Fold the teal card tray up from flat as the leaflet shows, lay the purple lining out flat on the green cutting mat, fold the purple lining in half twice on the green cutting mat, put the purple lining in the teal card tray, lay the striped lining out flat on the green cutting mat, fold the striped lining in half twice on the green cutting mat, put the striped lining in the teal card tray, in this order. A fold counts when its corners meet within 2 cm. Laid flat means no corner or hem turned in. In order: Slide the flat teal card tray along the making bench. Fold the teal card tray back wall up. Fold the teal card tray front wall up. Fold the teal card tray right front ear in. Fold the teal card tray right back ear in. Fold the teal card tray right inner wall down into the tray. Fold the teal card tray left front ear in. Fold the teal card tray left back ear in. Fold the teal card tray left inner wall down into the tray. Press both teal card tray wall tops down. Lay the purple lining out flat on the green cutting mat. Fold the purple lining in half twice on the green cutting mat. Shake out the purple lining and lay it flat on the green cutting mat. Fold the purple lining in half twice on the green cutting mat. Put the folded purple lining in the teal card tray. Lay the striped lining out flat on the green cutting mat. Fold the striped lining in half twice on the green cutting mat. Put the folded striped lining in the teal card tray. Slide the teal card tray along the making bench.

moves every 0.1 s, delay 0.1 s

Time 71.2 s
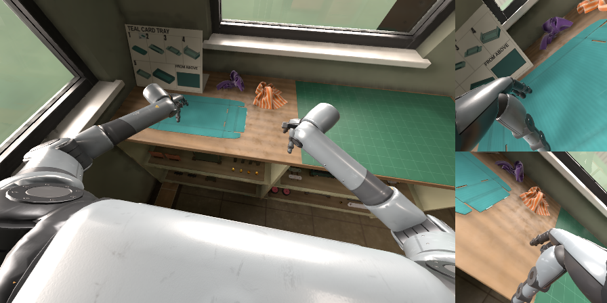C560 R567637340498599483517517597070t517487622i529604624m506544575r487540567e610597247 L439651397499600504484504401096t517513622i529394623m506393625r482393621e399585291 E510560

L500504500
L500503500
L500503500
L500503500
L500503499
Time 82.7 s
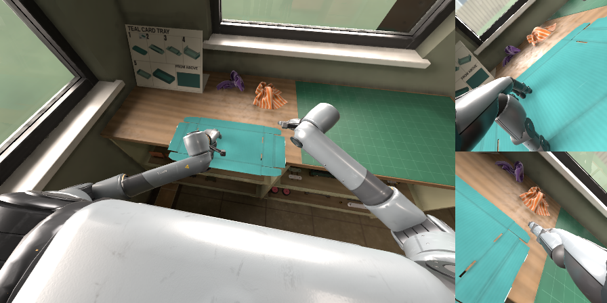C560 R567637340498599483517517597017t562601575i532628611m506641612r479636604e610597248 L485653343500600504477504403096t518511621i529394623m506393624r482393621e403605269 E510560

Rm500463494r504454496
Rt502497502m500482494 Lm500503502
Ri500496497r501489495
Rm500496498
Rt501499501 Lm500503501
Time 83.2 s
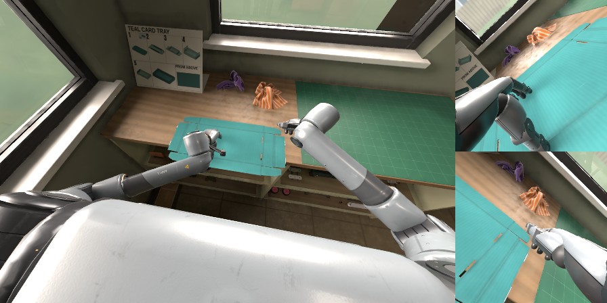C560 R567637340498599483517517597000t566596579i527583606m506587613r484580606e610597248 L485653343500600504478504403096t518510622i529394623m506394625r482393621e403605269 E510560

Rr500499500 L500506499
Lt500498500
R498501503 Lm500503500
R494501508
R490502513 Lm500503500
R486502517
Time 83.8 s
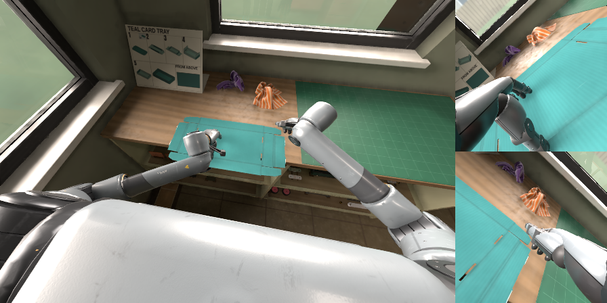C560 R564637343497599483517517597000t567595580i527581605m506585611r484579606e608598251 L485653343500600504478504403096t517510622i529394623m506393624r482393621e403605269 E510560

R484502520
R482503522
R481503524
R479504526
R478504527 Lm500503501
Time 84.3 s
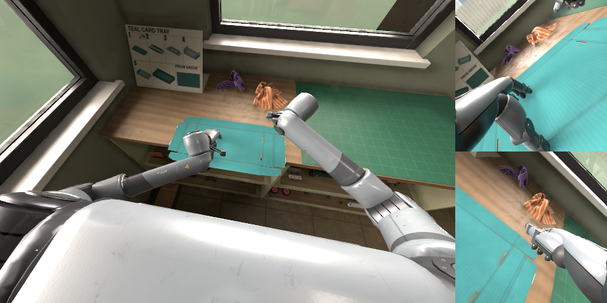C560 R556638354498599483517517597000t567595580i527581605m506585611r484579606e601599261 L485653343500600504478504403096t517510622i529394623m506393624r482393621e403605269 E510560

R478504526
R478504525
R477505524
R476506524
R477507522
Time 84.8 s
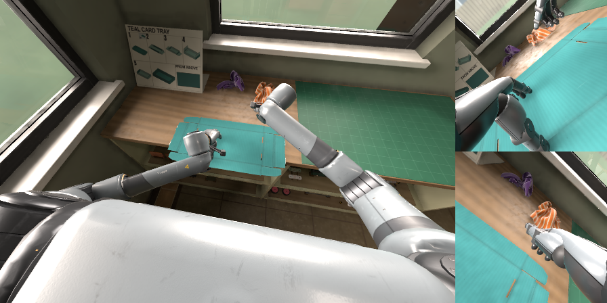C560 R543641367498598483517517597000t567595580i527581605m506585611r484579606e590598275 L485653343500600504478504403096t517510622i529394623m506393624r482393621e403605269 E510560

R478506520
R480506518
R483506515
R485505513
R489504510
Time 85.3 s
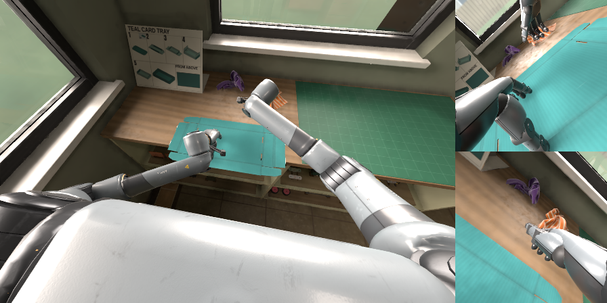C560 R532644377498599483517517597000t567595580i527581605m506585611r484579606e576595285 L485653343500600504477504403096t517510622i529394623m506393624r482393621e403605269 E510560

R494502506
hold
Lm500503502
R501501500
hold
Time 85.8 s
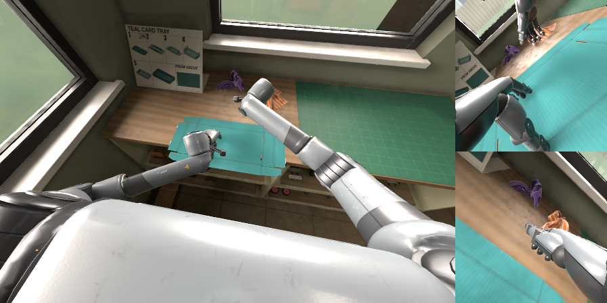C560 R530645379498599483517517597000t567595580i527581605m506585611r484579606e574595286 L485653343500600504477504403096t517510622i529394623m506393625r482393621e403605269 E510560

Lm500503501
R501502502
hold
R500501501 Lm500503500
hold
hold
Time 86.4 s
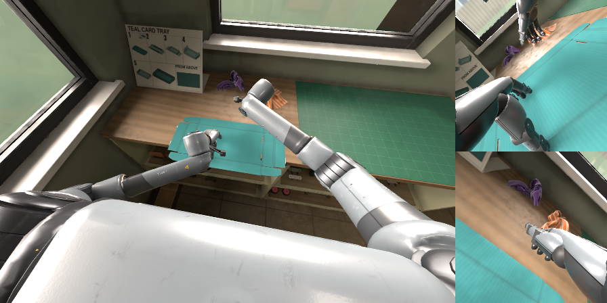C560 R530645379498599483517517597000t567595580i527581605m506585611r484579606e574595286 L485653343500600504477504403096t517510622i529394623m506393625r482393621e403605269 E510560

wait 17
Lm500503501
hold
hold
hold
hold
hold
R500504500
R500507498
R499509497
R499510497e503501498
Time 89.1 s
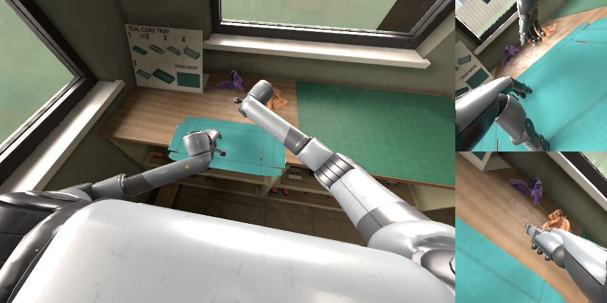C560 R530647378498599483517517597000t567595580i527581605m506585611r484579606e574596285 L485653343500600504477504403096t517510622i529394623m506393624r482393621e403605269 E510560

R499511497
R499511497
R499511497
R499510497
R499509497
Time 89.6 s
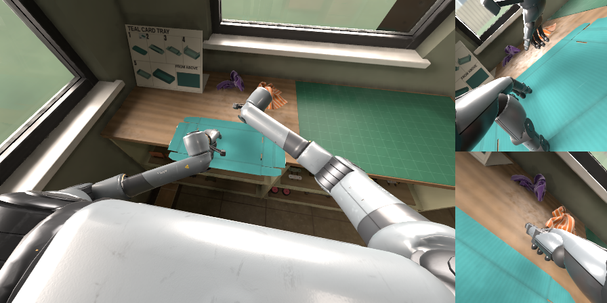C560 R529652376498599483517517597000t567595580i527581605m506585611r484579606e574597284 L485653343500600504477504403096t517510622i529394623m506393624r482393621e403605269 E510560

R500508497
R500505498
hold
hold
hold
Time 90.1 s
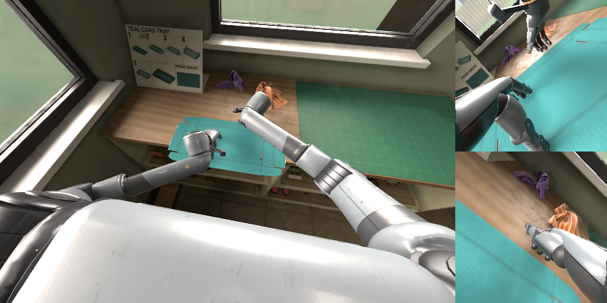C560 R529655375498599483517517597000t567595580i527581605m506585611r484579606e574598283 L485653343500600504477504403096t517510622i529394623m506393624r482393621e403605269 E510560

hold
hold
R500500501
hold
R500500501
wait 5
L500505500
L500504499500500500500
L500504499501500499500
L500503499503500499500m500503501
L500503498504500499500
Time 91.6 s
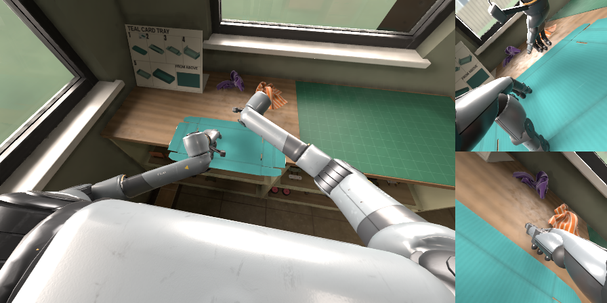C560 R529655375498599483517517597000t567595580i527581605m506585611r484579606e574598283 L485653342501600506478506403096t517510622i529394623m506393625r482393621e403605268 E510560

L500503498505500499500
L499503498505500499500
L499503498504500499500
L500503498504500499500
L500503499504500500500m500502500
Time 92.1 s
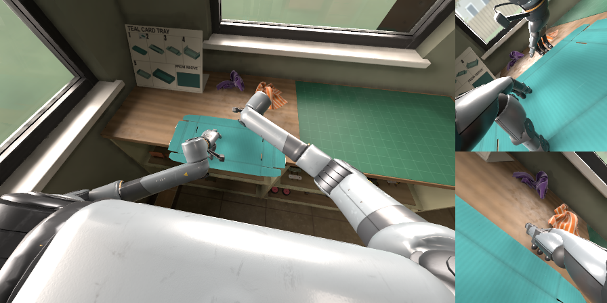C560 R529655375498599483517517597000t567595580i527581605m506585611r484579606e574598283 L485653342502599514478515404096t517509622i529394623m506394625r482393621e402606264 E510560

L500504499504500500500
L499503499503500499500m500501500
L499503499502500499500
Lt501499500
L500504500
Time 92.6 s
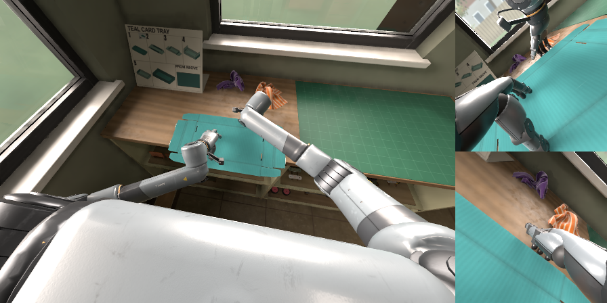C560 R529655375498599483517517597000t567595580i527581605m506585611r484579606e574598283 L485653342503598519477519404096t517509622i529394623m506394625r482393621e402606262 E510560

hold
Lm500501500
Lm500501500
Lt502499501m500500501
Lm500500501
hold
L500503500m500499500
Lm500499499
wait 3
Lm500499500
hold
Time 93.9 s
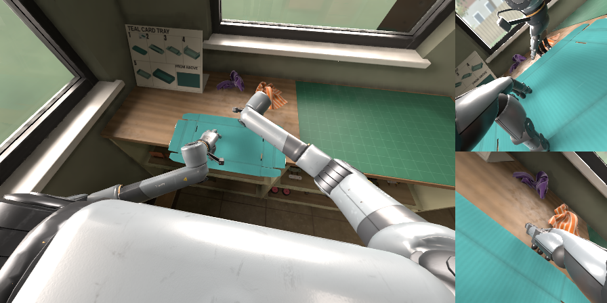C560 R529655375498599483517517597000t567595580i527581605m506585611r484579606e574598283 L485653341503598519477519404096t517509622i529394623m506393624r482393621e402606262 E510560

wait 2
R500501498 Lm500499500
R499501496
R499501494 L500503500
R499501493
R499501492
R499501492 Lm500499500
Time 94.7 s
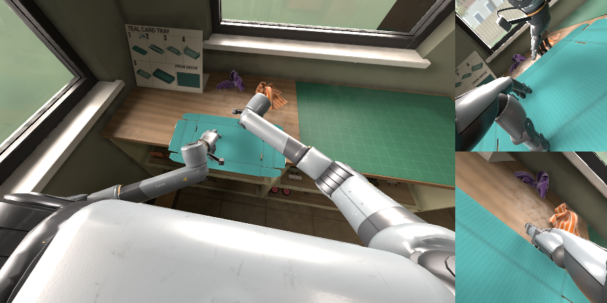C560 R529655372498599484517517597000t567595580i527581605m506585611r484579606e576599281 L485653341503598519477519404096t518508622i529394623m506393624r482393621e402606262 E510560

R498501492
R498501493
R499501494
R500500495
R500500497
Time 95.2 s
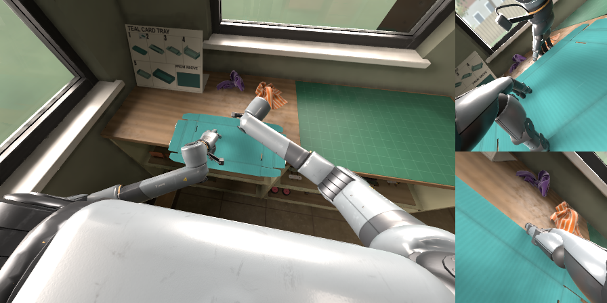C560 R528655368498599484517517597000t567595580i527581605m506585611r484579606e577601278 L485653341503598519477519404096t518508622i529394623m506393624r482393621e402606262 E510560

hold
Lm500499501
hold
hold
Lm500499500
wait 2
L500505501499500500500
L500506502498500501500m500499499
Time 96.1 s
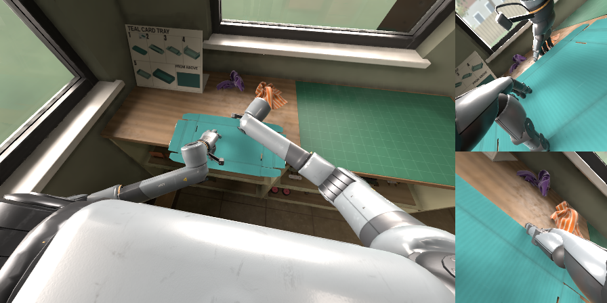C560 R528655367498599483517517597000t567595580i527581605m506585611r484579606e578602278 L485653341503598519477519405096t518508622i529394623m506393625r482393621e402606262 E510560

L500507502497500501500
L500507502496500500500
Rr500499499 L500507501496499500500t501499500
L500507501496499501500
L500507502495500501500m500499501
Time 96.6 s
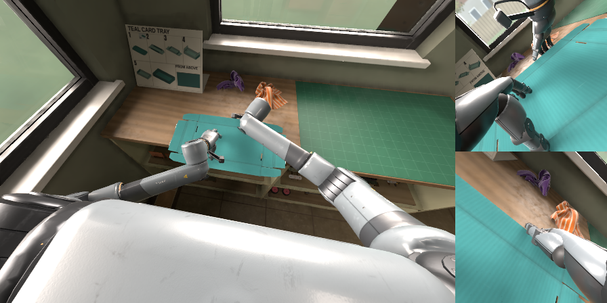C560 R528655367497598483517517597000t567595580i527582605m506585611r484580606e578602278 L486653342502599515478515404096t517509622i529394623m506393624r482393621e402606264 E510560

Ri500499500 L499507502494500501500
L499507502494500501500
Ri500499499 L499508501494500501500m500498501
R500498501501500500500i500499499 L499508501494500501500t499503500
Rr500498500 L499508501493500501500
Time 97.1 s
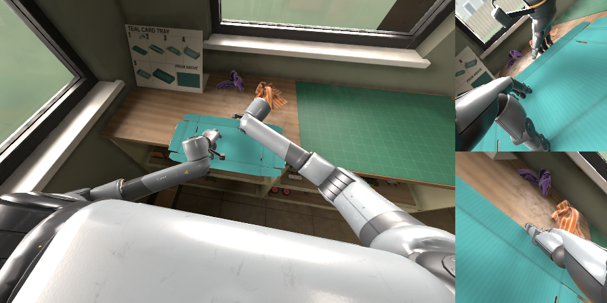C560 R528656367497598482517518597000t567595580i527581605m506585611r484580605e577602278 L486653342501599511477511403096t519509622i529394623m506394624r482393621e403606266 E510560

L499509502492500501500t499503500m500497501
R499499501 L499509502492500501500
L499509501493500501500t499501500m500496501
Ri500498499 L499509500493500501500m500495501
L499509500494500501500m500494501
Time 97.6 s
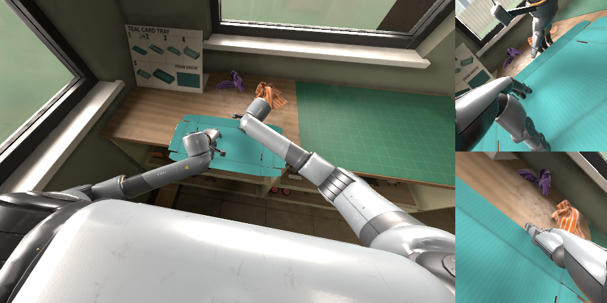C560 R528656367497598482517518597000t567595580i527582605m506585611r484579606e577602278 L486652343501600506477506403096t517513622i529394623m506395624r482393621e403605269 E510560

hold
L499509500m500493501
Rr500498499
hold
Lm500492499
hold
Lm500491499
Lm500491499
Ri500498500 L499511501
L499513501m500491499
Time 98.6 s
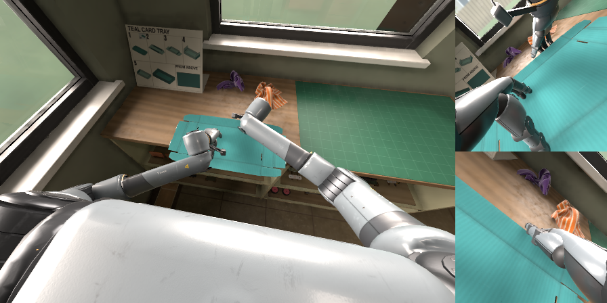C560 R528656367497598482517518597000t567595580i527581604m506585611r484579605e577602278 L486652343500600505478505403096t517513622i529394623m506395625r482393621e403605269 E510560

Lm500490498
L498513500
L498513501m500489499
L498513501m500490499
Ri500497499 L499513501
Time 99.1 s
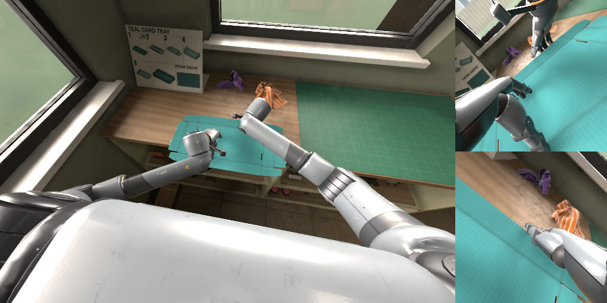C560 R528656368497598482517518597000t567595580i527581605m506585611r484579605e577602278 L486652343501600505477505403096t517513622i529394623m506393624r482393621e403605269 E510560

L498513500
L498513500
Ri500497498 Lm500495501
Rm500501500
Lm500496501
Lm500496501
Rr500498500 L498512501t501499500m500497501
L498506501493500502500
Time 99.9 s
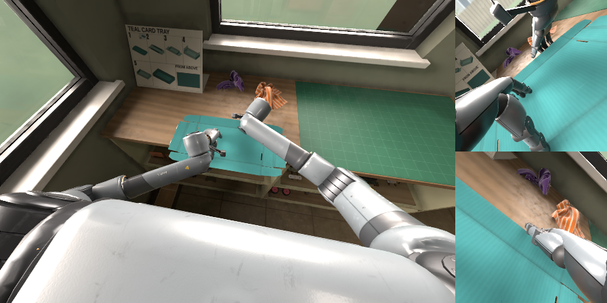C560 R528656368497598482517518597000t567595580i527581605m506585611r484579605e577602278 L486653343501600506477506403096t517513622i529394623m506390624r482393621e403606268 E510560

L498499502493501502500m500497501
L499495503493503502500m500498501
L500493503494506501500t500501500m500498500
Rm500499500 L501493503496511500500
L501495504498514500500m500500499
